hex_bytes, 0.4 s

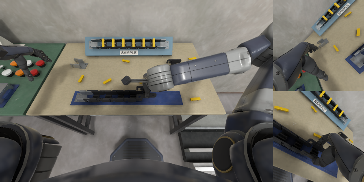R 51 447 281, 0 100 -8, -1 8 100, 51, tips 15 13 124, 24 79 125, 7 79 125, -10 42 56, -22 41 51. L -437 344 333, 0 100 0, -18 0 -98, 96, tips 15 12 123, 21 -106 124, 4 -106 125, -13 -107 122, -28 -104 102. Base. Head 0 58. Camera 1375, 0 85 53, 100 0 0

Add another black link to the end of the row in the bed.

7FC81B84081E7FC7FF9F8800800800800800800800800800800800800800800800800800800800800800000800800800800800800800800800800800800800800800800800800800800
